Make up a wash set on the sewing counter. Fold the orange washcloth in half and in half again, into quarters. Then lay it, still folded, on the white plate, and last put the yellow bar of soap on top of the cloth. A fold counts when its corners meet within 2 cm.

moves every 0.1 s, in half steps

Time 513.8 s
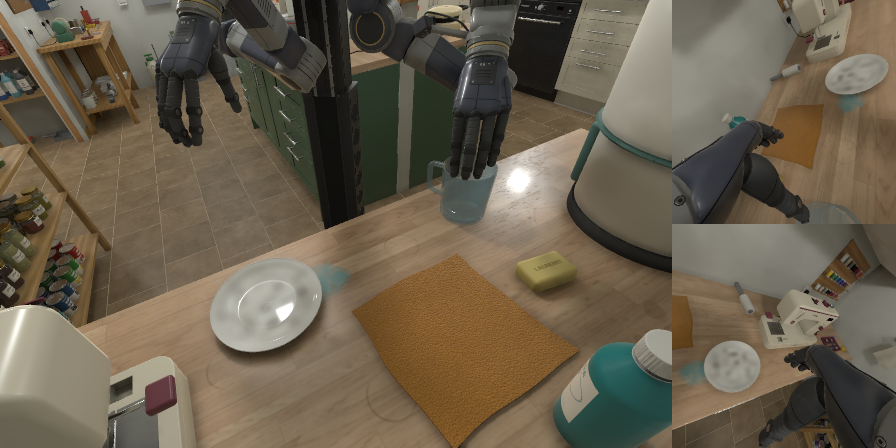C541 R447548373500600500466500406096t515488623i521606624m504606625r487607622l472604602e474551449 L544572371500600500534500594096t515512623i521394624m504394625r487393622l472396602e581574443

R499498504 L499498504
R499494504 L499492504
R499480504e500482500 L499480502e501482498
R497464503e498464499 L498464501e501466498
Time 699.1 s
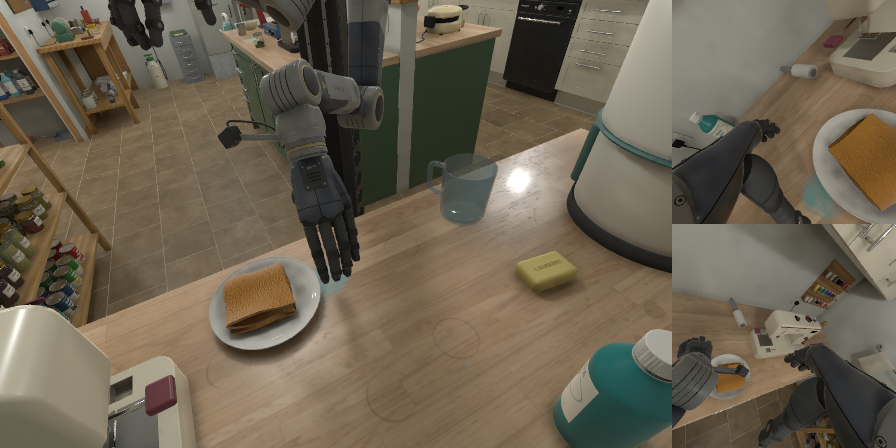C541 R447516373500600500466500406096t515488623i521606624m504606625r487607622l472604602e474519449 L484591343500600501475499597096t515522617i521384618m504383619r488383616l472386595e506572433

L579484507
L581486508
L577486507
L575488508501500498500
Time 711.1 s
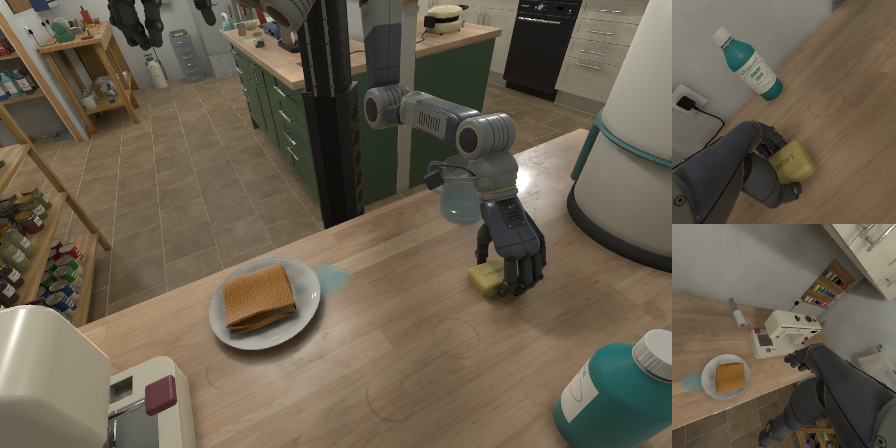C541 R447516373500600500466500406096t515488623i521606624m504606625r487607622l472604602e474519449 L556617342500600500475500597049t516485624i521420625m504421626r487421621l473422609e522576439

L499472502
L497444503
L489426503
L479420502
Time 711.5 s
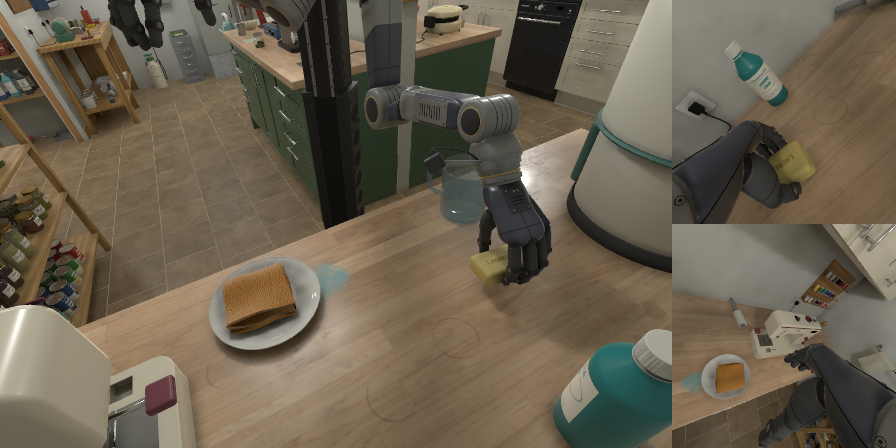C541 R447516373500600500466500406096t515488623i521606624m504606625r487607622l472604602e474519449 L555607342500600500474501597049t516485624i521421625m504421626r487421621l473422609e522575438

L454434501
L430454502t499474494m500508498r500503500
L416476502
L412488501500498500500
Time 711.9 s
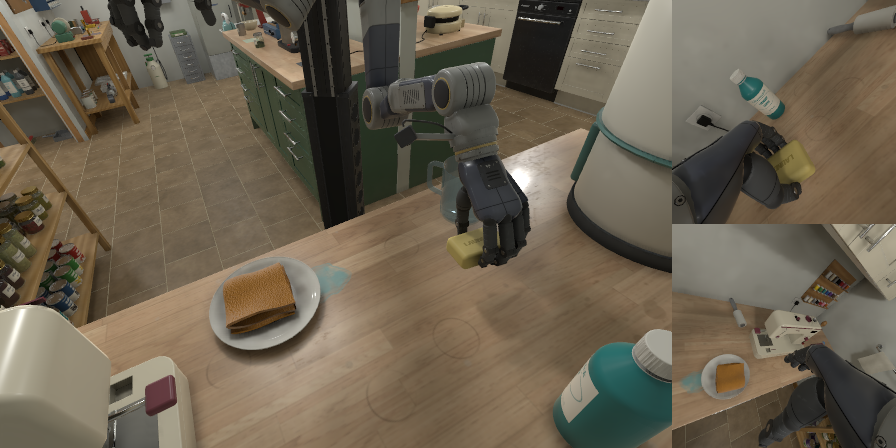C541 R447516373500600500466500406096t515488623i521606624m504606625r487607622l472604602e474519449 L542597342500600499474501597049t516485624i521421625m504421625r487421622l473422609e520575438

L412494501
L412496501499498502500
L410496500
L410494500500498500500
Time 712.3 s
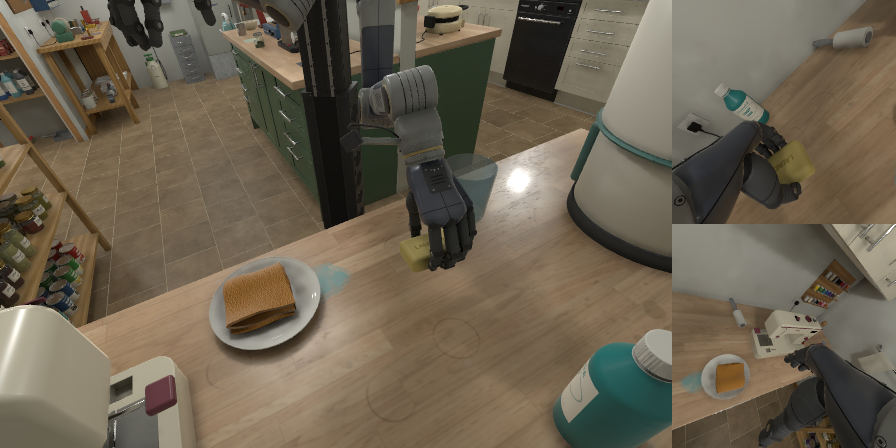C541 R447516373500600500466500406096t515488623i521606624m504606625r487607622l472604602e474519449 L522597342500600499473501596049t516485624i521421625m504421625r487421622l473422609e516576439

L410492500
L410494500
L412494501
L412494501502498501500
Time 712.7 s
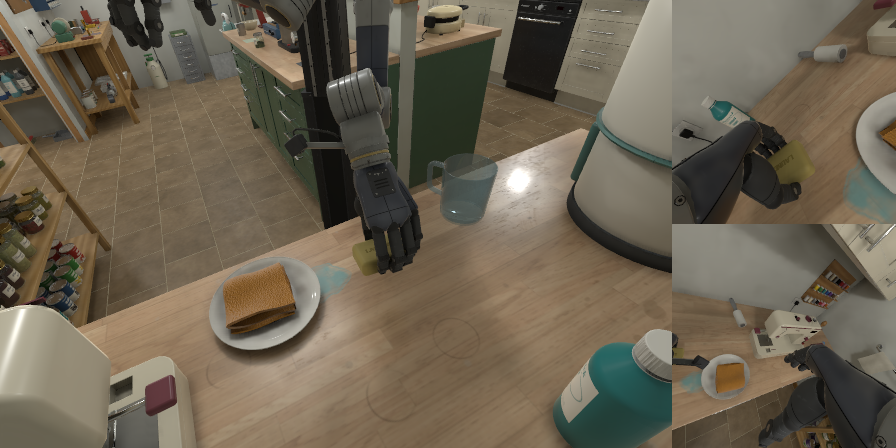C541 R447516373500600500466500406096t515488623i521606624m504606625r487607622l472604602e474519449 L503596341500600499472501596049t516485624i521421625m504421625r487421622l473422609e512575438

L410494500
L410494500500498500500t498474494r501504499l501502500
L412494501
L412494501
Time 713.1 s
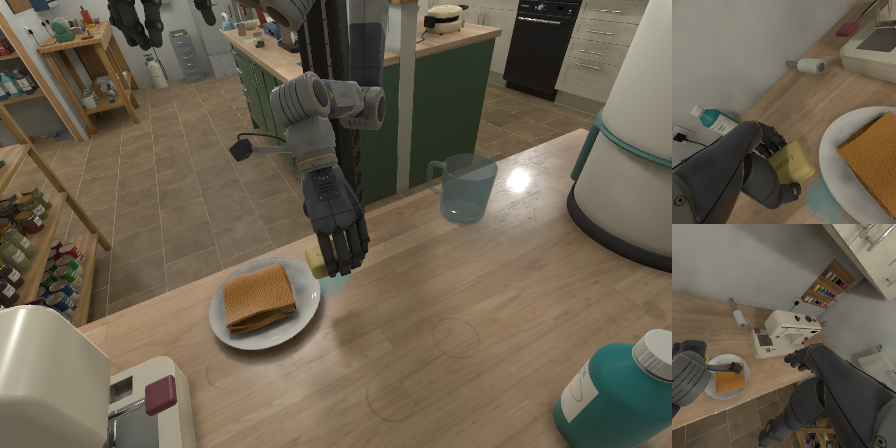C541 R447516373500600500466500406096t515488623i521606624m504606625r487607622l472604602e474519449 L484595341500600500470500596049t515485624i521421625m504421625r488421621l473422609e506573433

L412494501500498500500
L410492500
L412494501
L416500502500498500500
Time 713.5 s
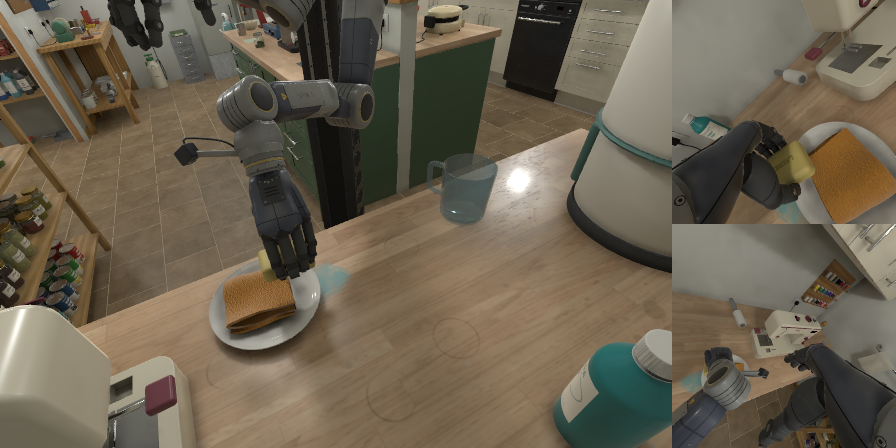C541 R447516373500600500466500406096t515488623i521606624m504606625r487607622l472604602e474519449 L465594340500600500469500595049t515486624i521421625m504421625r488421621l473422609e499568428

L429512501
L443526502
L468534503
L487532502
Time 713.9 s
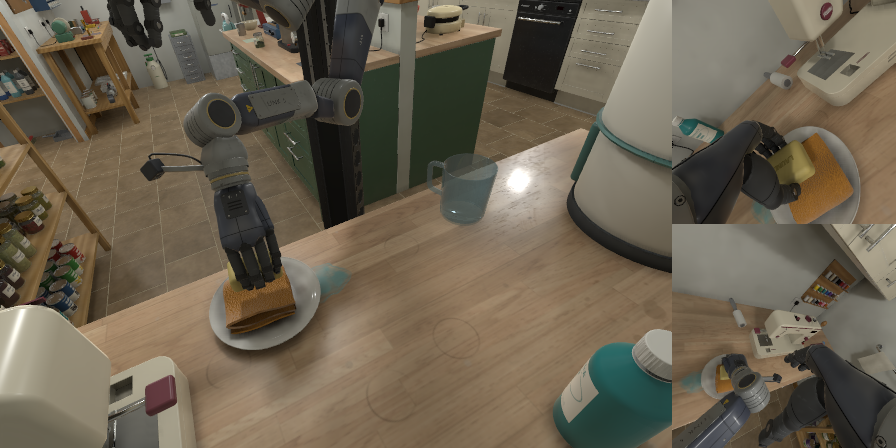C541 R447516373500600500466500406096t515488623i521606624m504606625r487607622l472604602e474519449 L452600340500600500469500595049t515486624i521421625m504421625r488421621l473422609e493565426

L497518503
L499504504
Lt500473494i499513498r500503500l500501500
hold
L499500502
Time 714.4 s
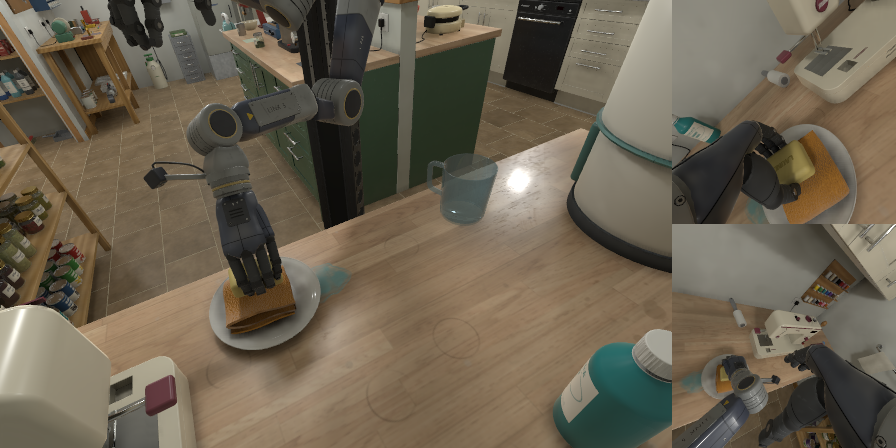C541 R447516373500600500466500406096t515488623i521606624m504606625r487607622l472604602e474519449 L452602340500600500469500595049t515485624i521421625m504421625r488421622l473422609e493565426

L500510500498498501500
L500520500
L499524502500498500500
L499520502
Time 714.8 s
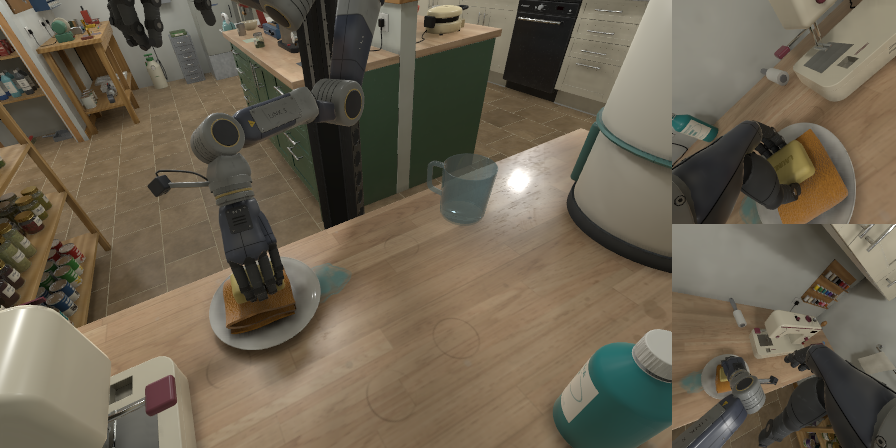C541 R447516373500600500466500406096t515488623i521606624m504606625r487607622l472604602e474519449 L452607340499600499468500595049t515485624i521421625m504421625r488421622l473422609e493565427

L499516502
L499514502
L499512504
L499508504
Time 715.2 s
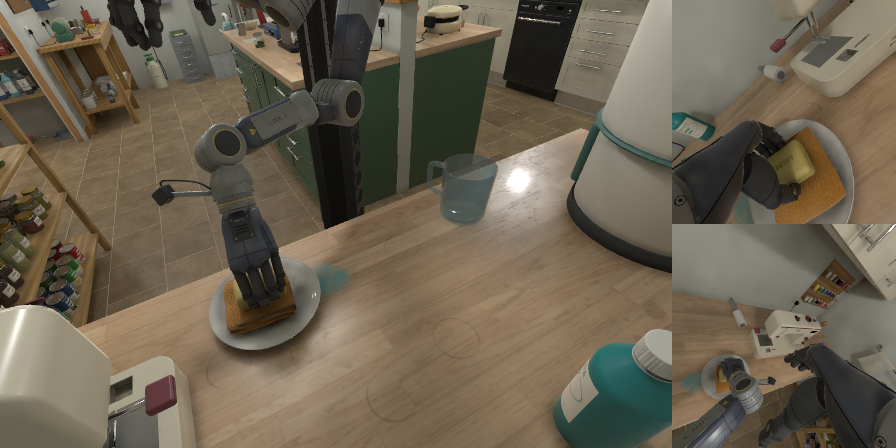C541 R447516373500600500466500406096t515488623i521606624m504606625r487607622l472604602e474519449 L452610340499600500467500595049t515485624i521421625m504421625r488421622l473422609e494566427

L499506504
L499506502
hold
hold
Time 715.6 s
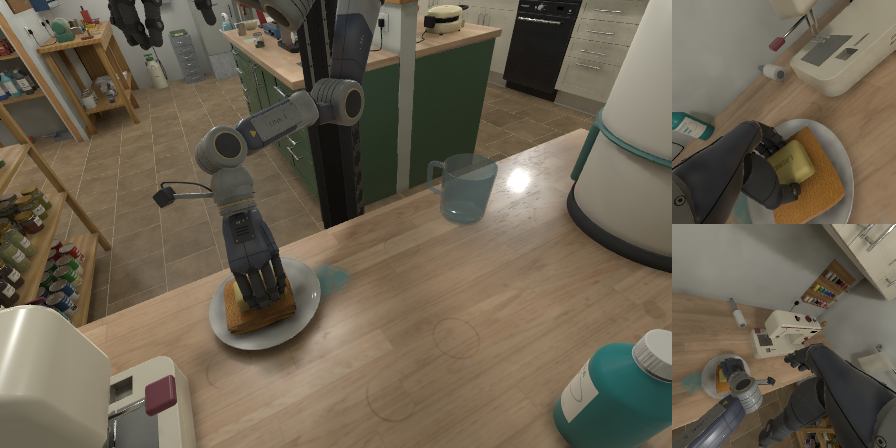C541 R447516373500600500466500406096t515488623i521606624m504606625r487607622l472604602e474519449 L452611340499600499467500595049t515485624i521421625m504421625r488421622l473421609e493565427

L499498502
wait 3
L499498502t501473494i500514498l499502500
hold
hold
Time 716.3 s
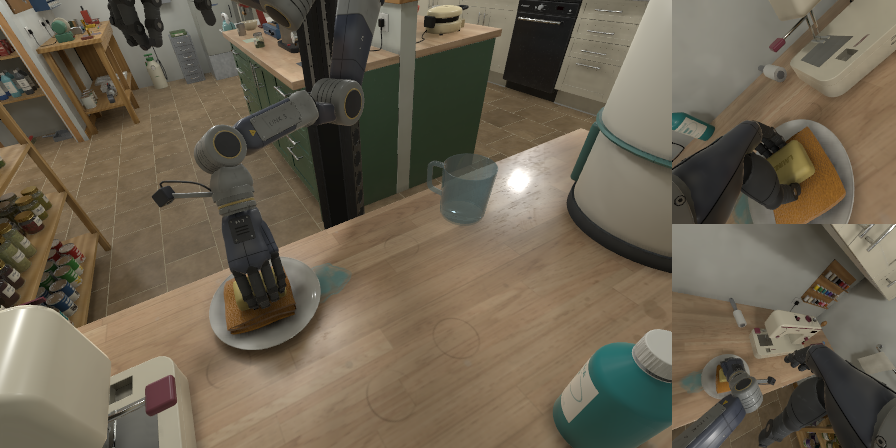C541 R447516373500600500466500406096t515488623i521606624m504606625r487607622l472604602e474519449 L452610339500600500467500595049t515485624i521421625m504421625r488421622l472422609e493565427

hold
Lt501474495i500513498l500502500
Lt500488498i500506499m500504499r500502500l500501500
Lt500501500i500499500m500499500r500499500l500499500
Lt500502500i500498500m500498500r500498500l500498500
Lt500502500i500497500m500497500r500497500l500497500
Lt500503500i500496500m500496500r500496500l500496500
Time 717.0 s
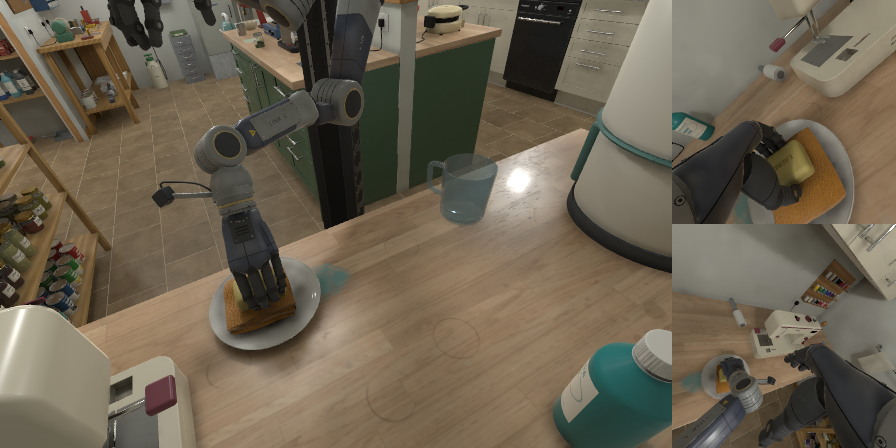C541 R447516373500600500466500406096t515488623i521606624m504606625r487607622l472604602e474519449 L452610339500600500467500595054t515488624i521419625m504419625r488419622l472420609e493565427

Lt500508500i500492500m500492500r500491500l500489500
Lt500508500l501492500
hold
Lt500502500l500498499
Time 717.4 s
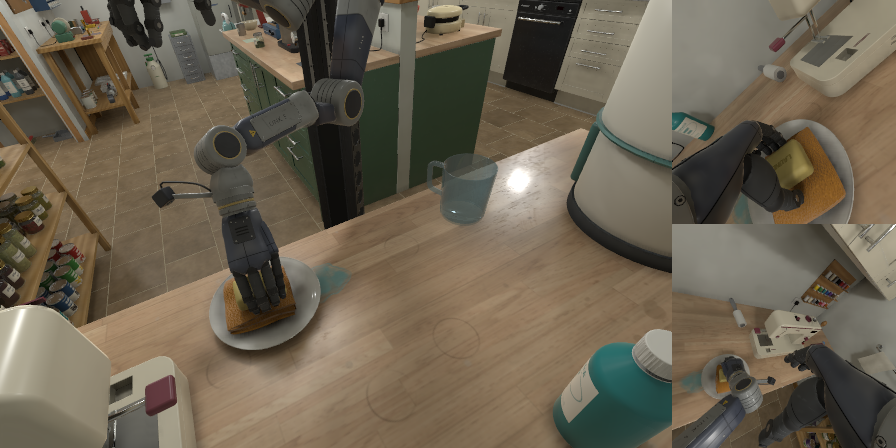C541 R447516373500600500466500406096t515488623i521606624m504606625r487607622l472604602e474519449 L452610339500600500467500595069t515496624i521411625m504411625r488411622l473412609e493565427

hold
hold
Ll499496499
hold
hold
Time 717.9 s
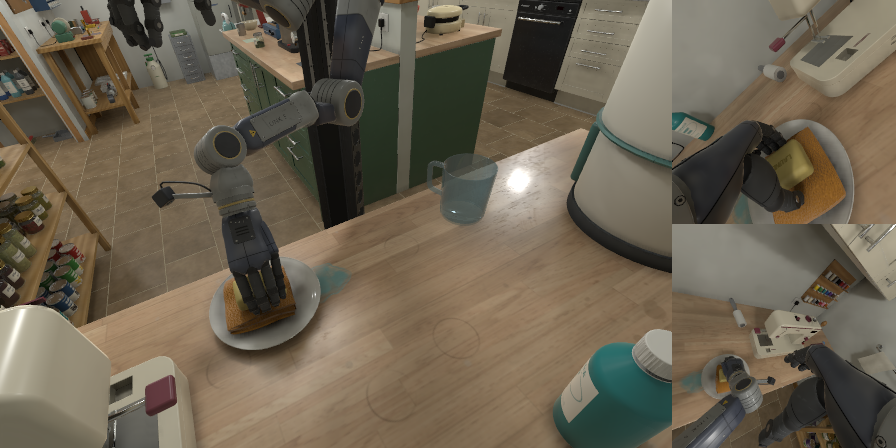C541 R447516373500600500466500406096t515488623i521606624m504606625r487607622l472604602e474519449 L452610339500600500467500595070t515496624i521411625m504411625r488410622l473409609e493565427

L499488504
L500472506
L503452505
L505432504
